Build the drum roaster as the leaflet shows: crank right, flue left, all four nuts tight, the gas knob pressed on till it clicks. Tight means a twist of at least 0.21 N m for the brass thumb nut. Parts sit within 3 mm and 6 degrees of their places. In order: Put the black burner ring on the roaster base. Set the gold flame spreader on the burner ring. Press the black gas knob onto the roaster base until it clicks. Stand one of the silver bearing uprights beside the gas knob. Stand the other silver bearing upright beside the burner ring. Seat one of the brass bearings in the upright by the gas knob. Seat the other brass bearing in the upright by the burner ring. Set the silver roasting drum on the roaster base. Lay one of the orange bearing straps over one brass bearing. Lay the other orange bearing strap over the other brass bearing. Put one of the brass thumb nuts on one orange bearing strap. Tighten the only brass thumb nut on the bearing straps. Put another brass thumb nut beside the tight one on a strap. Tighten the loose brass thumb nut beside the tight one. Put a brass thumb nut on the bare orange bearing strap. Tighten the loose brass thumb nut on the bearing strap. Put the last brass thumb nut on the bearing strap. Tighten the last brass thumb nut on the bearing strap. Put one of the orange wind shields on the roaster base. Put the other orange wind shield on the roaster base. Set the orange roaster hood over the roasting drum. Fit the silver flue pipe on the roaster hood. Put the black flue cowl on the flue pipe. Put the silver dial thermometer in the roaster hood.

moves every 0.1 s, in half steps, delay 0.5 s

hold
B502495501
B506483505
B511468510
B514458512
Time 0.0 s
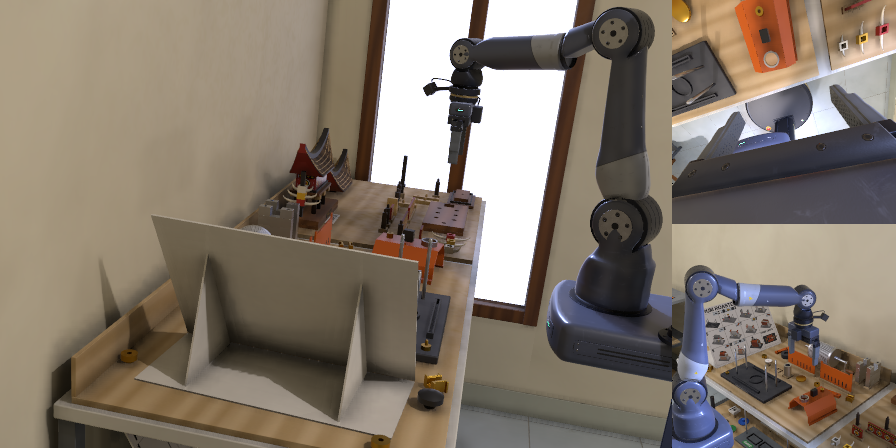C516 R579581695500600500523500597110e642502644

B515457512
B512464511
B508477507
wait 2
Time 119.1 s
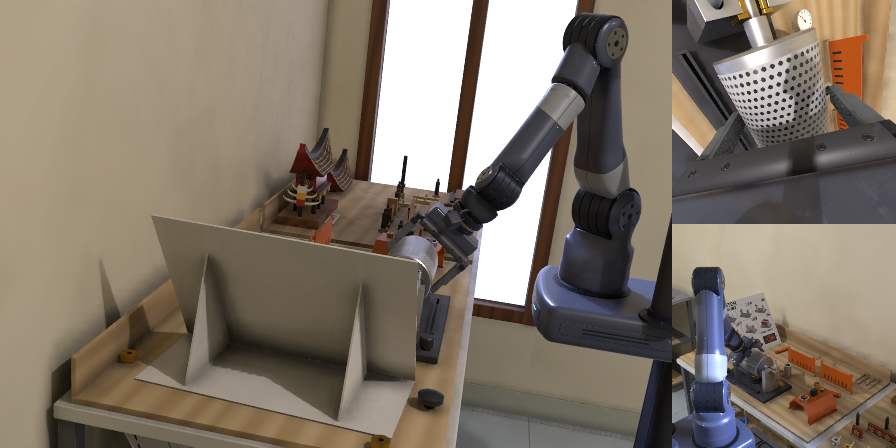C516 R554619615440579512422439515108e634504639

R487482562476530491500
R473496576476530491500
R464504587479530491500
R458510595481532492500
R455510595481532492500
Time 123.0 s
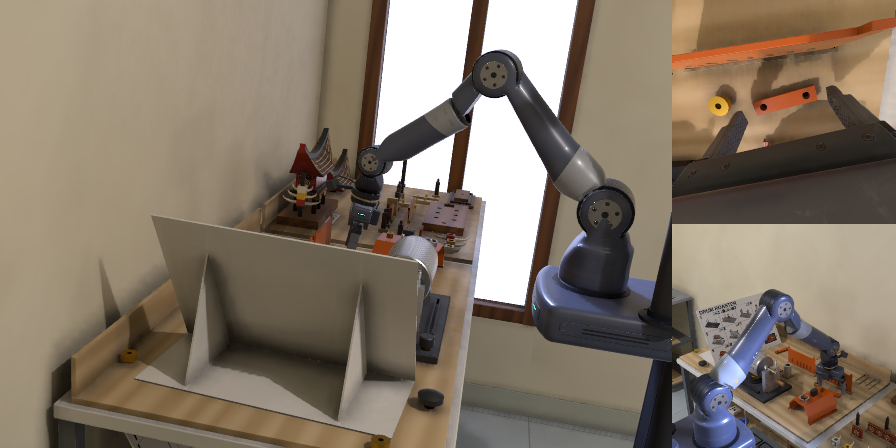C516 R523647697483599500502500600102e591530677

hold
hold
hold
hold
hold
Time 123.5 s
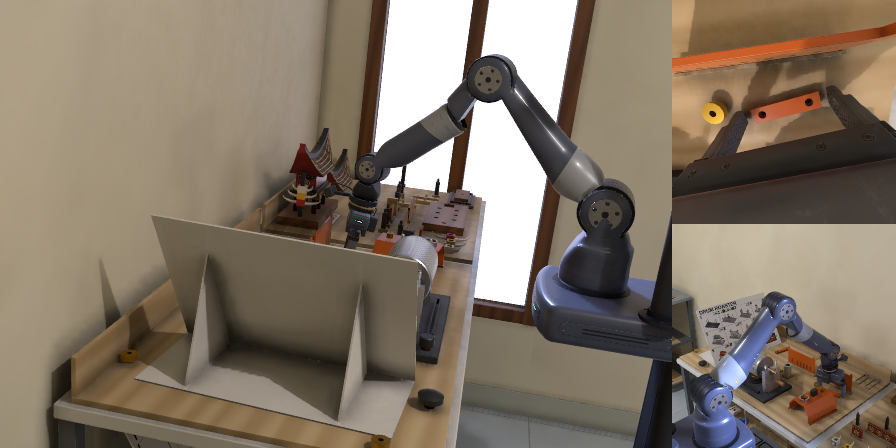C516 R522650697483598500502500600101e589532677

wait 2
R508472491500490500500
R516448477500480500500
R530438452500466500500
R542438431500452500500
R548434420500446500500
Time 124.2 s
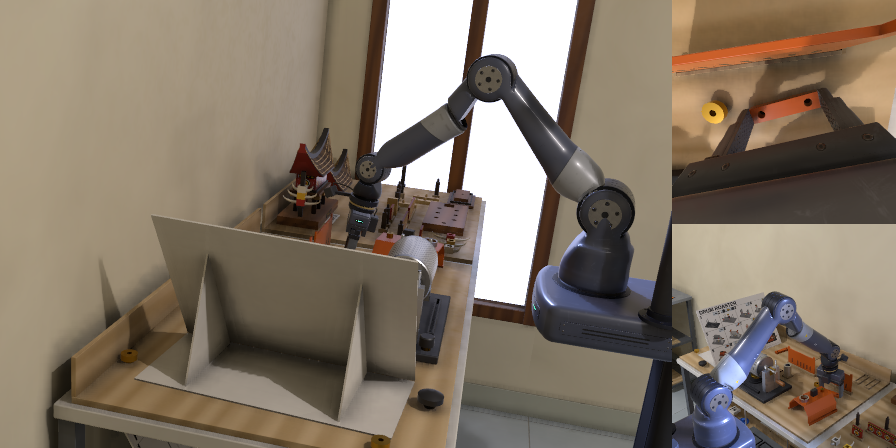C516 R522650697483598500502500600083e590532677

R549432419500446500500
R548434420500446500500
R548436420498446499500
R549438419498446499500
R551440420498446499500
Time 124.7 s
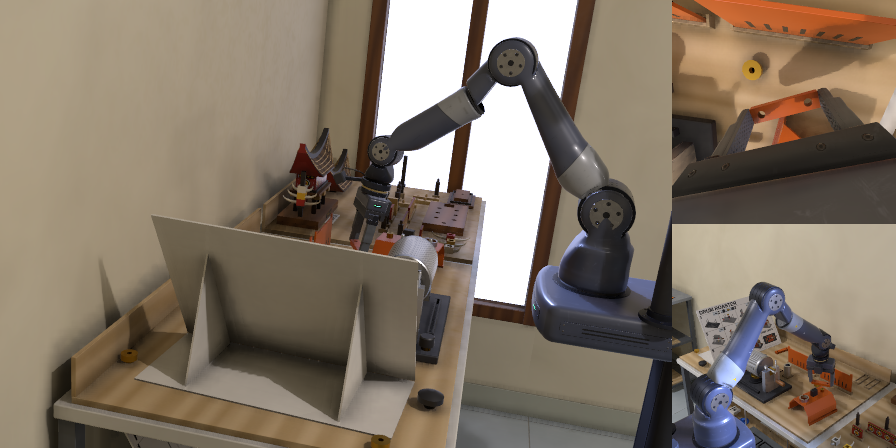C516 R530634683483598494467500594083e601519669

R551440420500446500500
R554442420500446500500
R552450421498444499500
R549464426498444499500
R532498449498458499500
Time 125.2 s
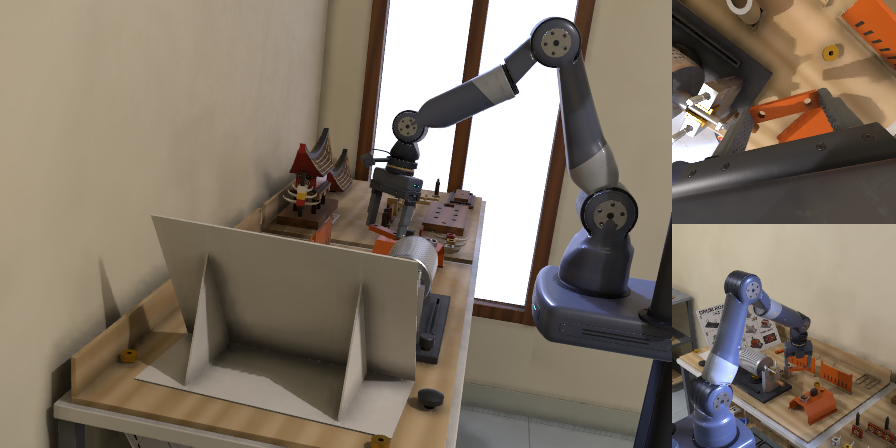C516 R544617661488598487425500566083e618508660

R516528474498476499500
R506526492498490499500
hold
R502498501
hold
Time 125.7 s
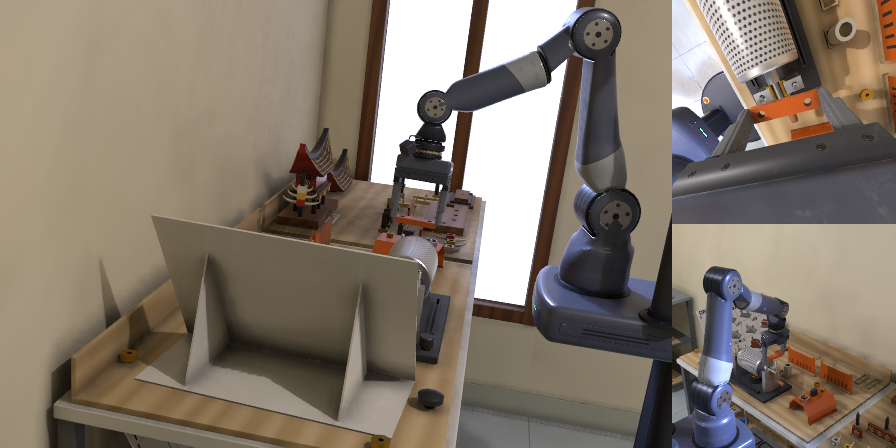C516 R556607641496598483403500523083e630504654

hold
R497500503
R495502506
R496502505
R499500502502500501500
R500502500
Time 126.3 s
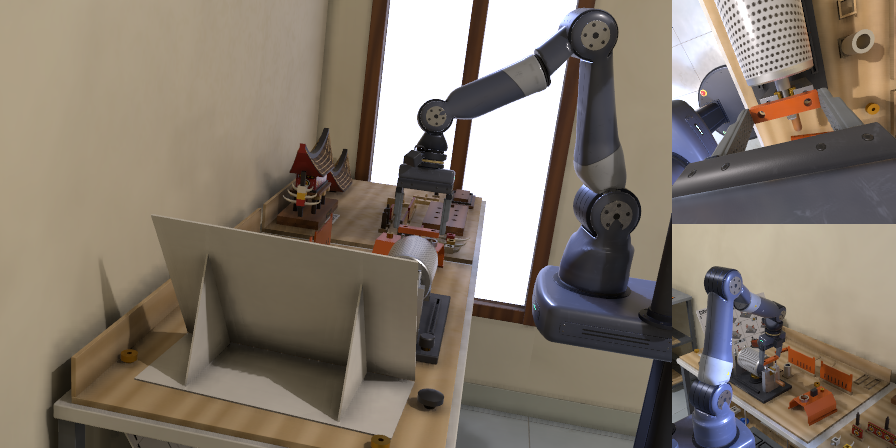C516 R556610640497598482402500519083e628504654

R500504500
R502508501
R502510501
R502512501
R502516501
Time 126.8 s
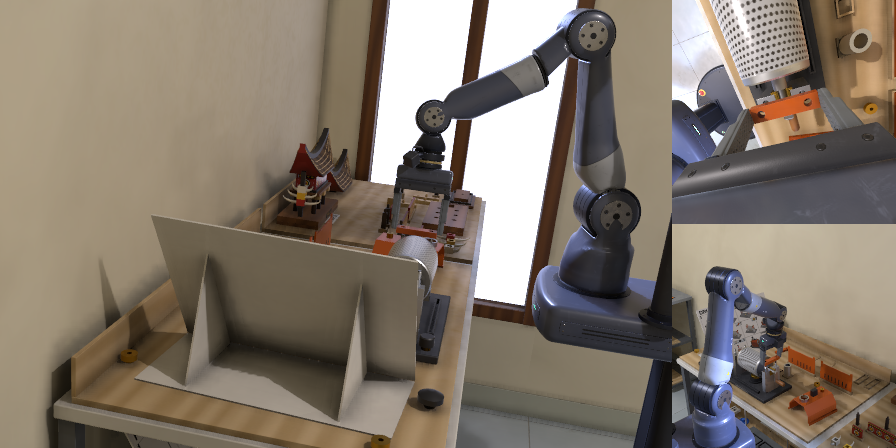C516 R555611641497599483402500519083e627504654

R502500501500500500500
hold
hold
hold
hold
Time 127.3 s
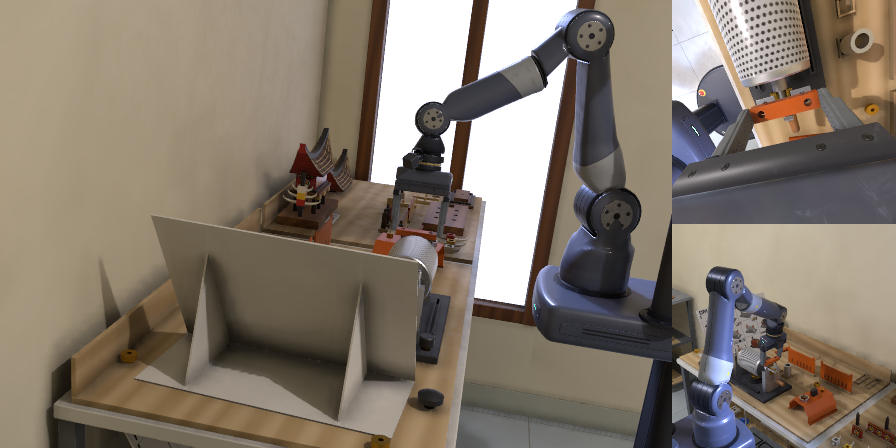C516 R555612641497598483402500519083e626505654

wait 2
R502498501
R503498503
R502500504
R501500506
R499500502
R497500497502500501500
R501502496
R504502498
